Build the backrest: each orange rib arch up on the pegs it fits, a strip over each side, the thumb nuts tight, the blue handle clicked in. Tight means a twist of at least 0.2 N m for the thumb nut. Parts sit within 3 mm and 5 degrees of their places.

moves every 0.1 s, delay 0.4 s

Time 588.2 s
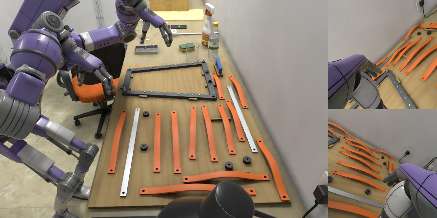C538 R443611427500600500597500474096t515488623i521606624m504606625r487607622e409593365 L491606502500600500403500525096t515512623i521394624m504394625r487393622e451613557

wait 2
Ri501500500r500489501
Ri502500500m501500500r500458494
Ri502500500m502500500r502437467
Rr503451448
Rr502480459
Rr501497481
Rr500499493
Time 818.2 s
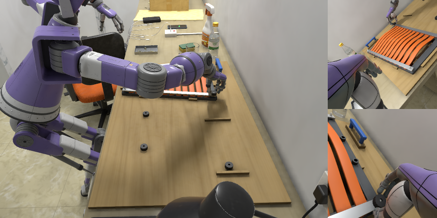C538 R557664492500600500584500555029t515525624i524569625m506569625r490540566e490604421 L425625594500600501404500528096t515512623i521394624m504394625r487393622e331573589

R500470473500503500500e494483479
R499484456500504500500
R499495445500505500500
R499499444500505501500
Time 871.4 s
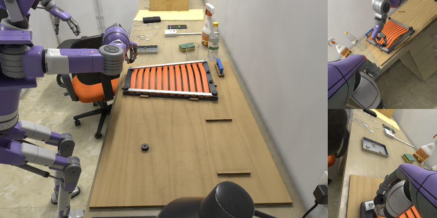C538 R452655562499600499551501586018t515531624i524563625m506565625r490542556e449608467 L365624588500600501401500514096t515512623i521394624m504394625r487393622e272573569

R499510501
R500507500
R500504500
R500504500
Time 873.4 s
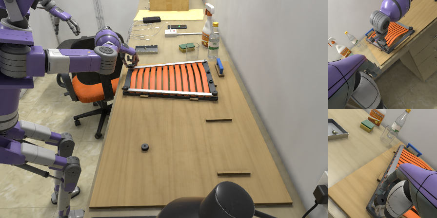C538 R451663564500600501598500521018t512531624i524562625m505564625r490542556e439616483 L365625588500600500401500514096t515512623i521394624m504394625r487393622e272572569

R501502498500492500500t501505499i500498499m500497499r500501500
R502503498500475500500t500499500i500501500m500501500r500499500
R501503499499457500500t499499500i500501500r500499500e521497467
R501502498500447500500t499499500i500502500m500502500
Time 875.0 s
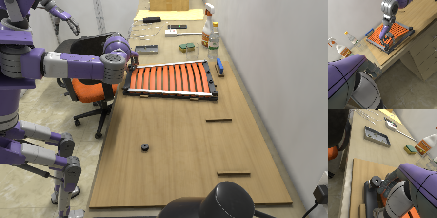C538 R453664552498600497552504585031t514524624i524570625m506570625r490540565e451612458 L365624588500600501401500514096t515512623i521394624m504394625r487393622e272573569

R520500509m501502501
R535499491i500499500m501500500
R542499479
R536501472m499497499
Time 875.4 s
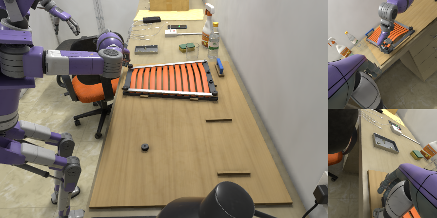C538 R441664563498600496552504585031t515524624i524570626m506570625r490540566e447612469 L365625589500600500401500514096t515512623i521394624m504394625r487393622e272573569

R518501472i499497499m499497499e509498473
R495500480e506498481
R480500490
R465501507
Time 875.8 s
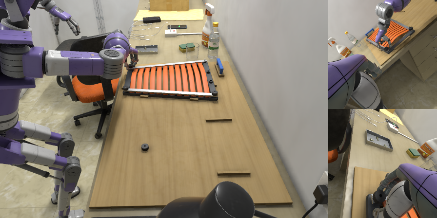C538 R454664559498600496552504586034t515524624i525574626m507571626r490540566e449612466 L365625588500600500401500514096t515512623i521394624m504394625r487393622e272573569

R458500521
R463501530
R476503533i502508502m502506502
R504505522i500502500m502509503e493497519
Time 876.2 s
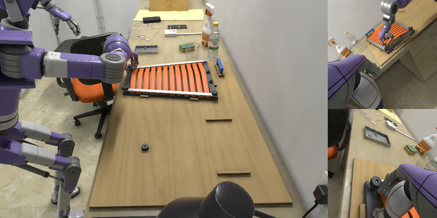C538 R452664552498600496552504585031t515524624i523569625m506570625r490540566e451612458 L365625588500600500401500514096t515512623i521394624m504394625r487393622e272573569

R520501509m501502501
R535499492i500499500
R542499479
R535500472m499497499
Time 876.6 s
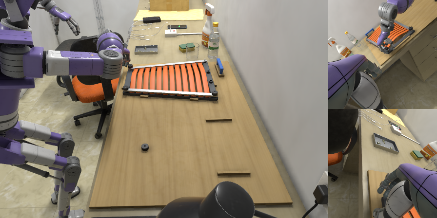C538 R441664563498600496552504585031t515524624i524571626m506569625r490540566e447613469 L365625589500600500401500514096t515512623i521394624m504394625r487393622e272573569

R517501472m499497499
R495500480e506499481
R480500490e502499492
R465500507e496502512
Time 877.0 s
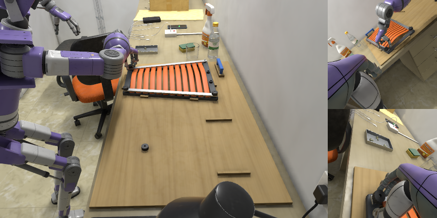C538 R454664559498600496552504586034t515524624i525573626m507571626r490540566e449612466 L365625588500600500401500514096t515512623i521394624m504394625r487393622e272573569

R458500522e491502527
R463501531
R478503532i501507501m502507502
R505504521i500502500m501508503
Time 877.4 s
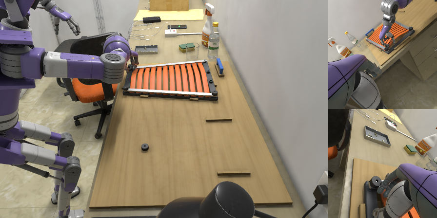C538 R452664552498600496552504585031t515524624i523569625m506570625r490540566e451612458 L365624588500600500401500514096t515512623i521394624m504394625r487393622e272573569

R520500509m500502501
R534499492i500499500
R541500479
R535501471m500496499
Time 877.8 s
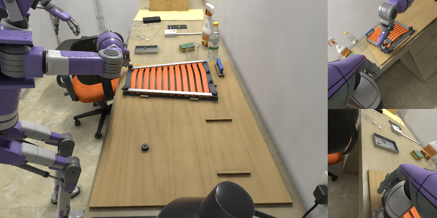C538 R441664563498600496552505585031t515524624i524570626m506569625r490540566e447613469 L365625588500600500401500514096t515512623i521394624m504394625r487393622e272573569

R518501472m500497499e510497472
R495500481
R480500491
R465500507
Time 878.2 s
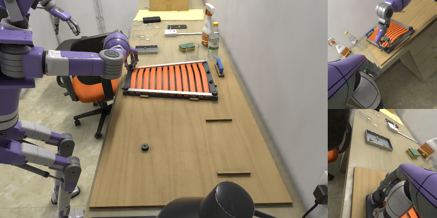C538 R454664559498600496552504586034t515524624i525573626m506571626r490540566e448612466 L365625588500600500401500514096t515512623i521394624m504394625r487393622e272573569

R458500521m500501500
R462500530
R479504530i501505501
R504504521i500501500m501507502
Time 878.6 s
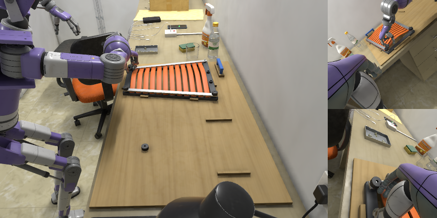C538 R452664552498600496552504585031t515524624i523569625m506569625r490540566e451612458 L365624588500600500401500514096t515512623i521394624m504394625r487393622e272573569

R520501509m500501501e499495505
R535499492e507494488
R543500479m500499500e512494473
R534501472e511498470
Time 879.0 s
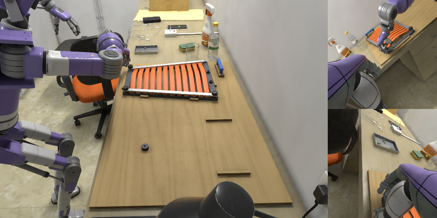C538 R441664562498600496552504585031t515524624i524570626m506569625r490540566e447614469 L365625588500600500401500514096t515512623i521394624m504394625r487393622e272573569

R518501472m500497499
R495500480
R480500490m500500499
R465500507
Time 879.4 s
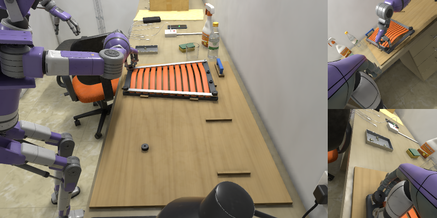C538 R454664559498600496552504586033t515524624i524573626m507571626r490540566e449612466 L365625588500600500401500514096t515512623i521394624m504394625r487393622e272573569

R458500521m500501500
R463500531e489500534
R479504531i501505501
R504504521i500501500m501506503
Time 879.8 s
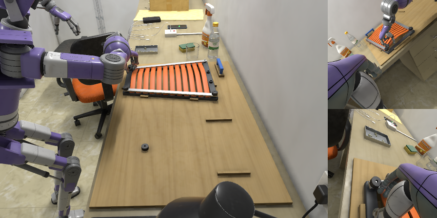C538 R452664552498600496552504585030t515524624i523569625m507569625r490540566e451613458 L365624588500600500401500514096t515512623i521394624m504394625r487393622e272572569

R518500510m500501501
R527499501503500499500
R527500496505500498500
R519501496504500498500m500499499
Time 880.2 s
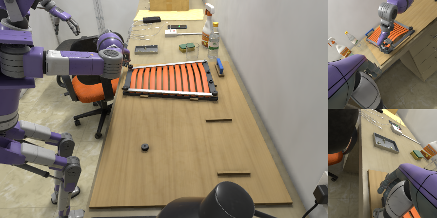C538 R441664563498600496552505585031t515524624i524570625m507570625r490540566e447613469 L365625588500600500401500514096t515512623i521394624m504394625r487393622e272573569

hold
R501500500
hold
R501500498
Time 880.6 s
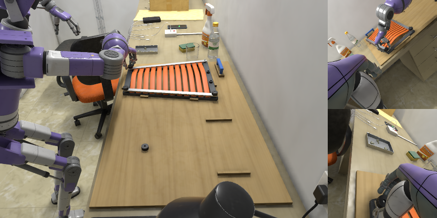C538 R451664563500600500552500585031t515524624i523570625m507571626r490540566e448613468 L365625588500600500401500514096t515512623i521394624m504394625r487393622e272573569

R508500491497500501500
R514499483495500502500
R514499478
R507500477e508495479
R494500482e505498484
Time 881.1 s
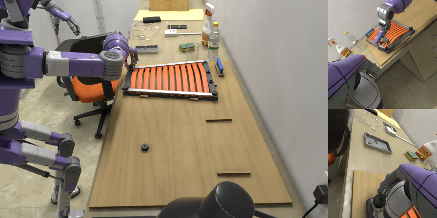C538 R452664563500600501552499586031t515524624i523570625m507570625r490540566e448614466 L365624588500600500401500514096t515512623i521394624m504394625r487393622e272573569

R481499490e502500492
R465500507
R458501521
R463501530500499501500
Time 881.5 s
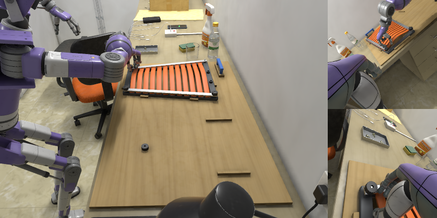C538 R456664556498600497552504585031t515524624i523570625m507570625r490540566e451612460 L365625588500600500401500514096t515512623i521394624m504394625r487393622e272573569

R479504530i502505501
R505503521i501501500m501505502
R520500509m500501501
R534499492e507494488
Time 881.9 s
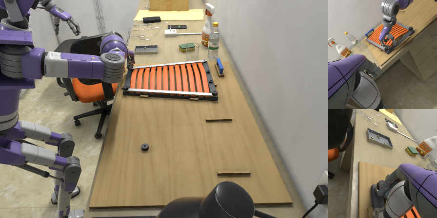C538 R446663555499600497553503585026t515524624i523566625m505564623r490540566e450613462 L365624588500600501401500514096t515512623i521394624m504394625r487393622e272573569

R542500478e512494475
R535500471
R518500472i499497500
R495500481
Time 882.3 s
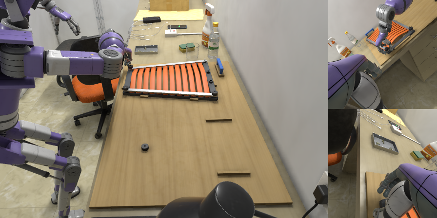C538 R443664564498600496552505585031t515524624i524570625m507570625r490540566e446614471 L365625588500600500401500514096t515512623i521394624m504394625r487393622e272573569

R480500491
R465500507
R458500521e491502528
R463501530i501505501e488501535
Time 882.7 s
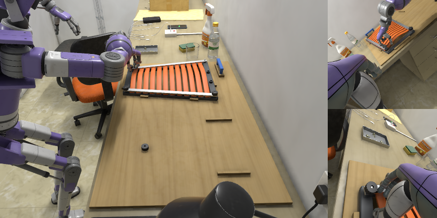C538 R456664556498600496552504585032t515524624i524571625m507570626r490540566e451612460 L365625588500600500401500514096t515512623i521394624m504394625r487393622e272573569

R479503531e488500531
R504503521i500501500m501506501
R520500509m500502500
R535500492
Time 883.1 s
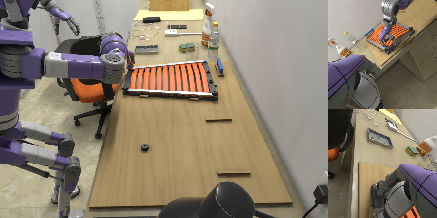C538 R446663555499600497553503585027t515524624i523566625m505564624r490540566e450613462 L365624588500600501401500514096t515512623i521394624m504394625r487393622e272573569

R542500479m500499500
R534500472
R517500473e510497473
R495500480
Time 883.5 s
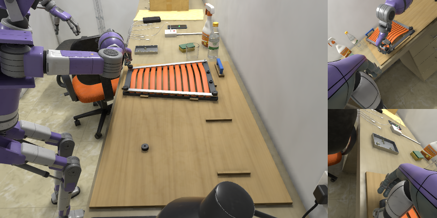C538 R444664564498600496552504585032t515524624i524570625m507571625r490540566e447613470 L365625588500600500401500514096t515512623i521394624m504394625r487393622e272572569

R480500490
R465500507
R457500521
R463501530
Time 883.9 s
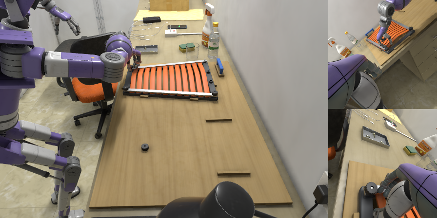C538 R456664555498600497552504585032t515524624i524570626m507570625r490540566e450613460 L365625588500600500401500514096t515512623i521394624m504394625r487393622e272573569

R480503530i501504501
R505502521i500501500m500504501e493496519
R519500509e499494506
R534499492e506496489
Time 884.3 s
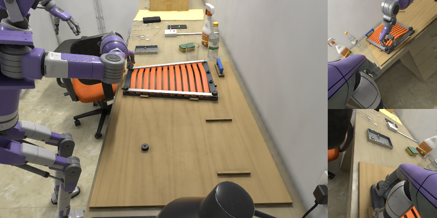C538 R446663555499600497553503585027t515524624i523567625m505565623r490540566e450614462 L365624588500600501401500514096t515512623i521394624m504394625r487393622e272573569

R542500478e511498474
R536500471m500497499e512498469
R516501474i499496500e509499474
R495500481i500498500m500499500
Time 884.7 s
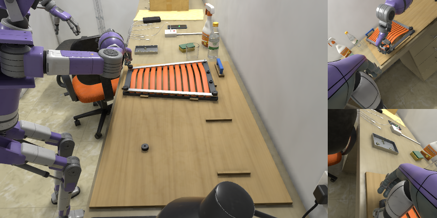C538 R444664564498600496552504585031t515524624i524570625m506570625r490540566e447613471 L365624588500600501401500514096t515512623i521394624m504394625r487393622e272573569

R480500491
R465500507
R458500521
R461500531
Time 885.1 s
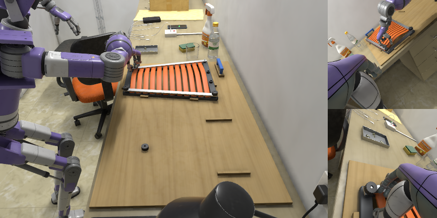C538 R456664556498600496552504585032t515524624i524571625m506570625r490540566e450612460 L365625588500600500401500514096t515512623i521394624m504394625r487393622e272573569

R479503530i501505501m501506502
R505503520i500501500m501505502e494496518
R520500508m500501500
R535499492
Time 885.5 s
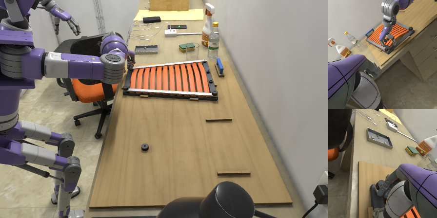C538 R446663555499600497553503585027t515524624i523566625m505565623r490540566e450614462 L365624588500600501401500514096t515512623i521394624m504394625r487393622e272573569

R542500479
R536501471
R517501473m500498500
R495500481
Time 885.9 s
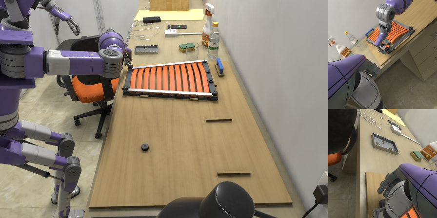C538 R444664564498600496552504585031t515524624i524570625m506571626r490540566e447613470 L365625588500600500401500514096t515512623i521394624m504394625r487393622e272573569

R480500491e502499493
R465500507
R457500521
R463501530
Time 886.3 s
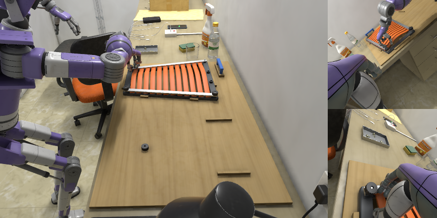C538 R456664556498600496552504585032t515524624i524570625m506570625r490540566e450613460 L365625588500600500401500514096t515512623i521394624m504394625r487393622e272573569

R480503530i501504501m501506502
R505502520m501505501
R518500510500499500500m500501500
R526500501503493499500
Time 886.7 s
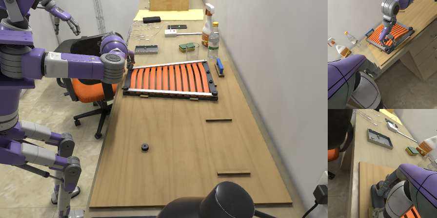C538 R446663555499600497553503585027t515524624i523566625m505564623r490540566e450614462 L365624588500600501401500514096t515512623i521394624m504394625r487393622e272573569

R527500496505485498500i500499500e509497481
R519501495504476498500e509495482
R509500498502472499500
R501499500501481500500
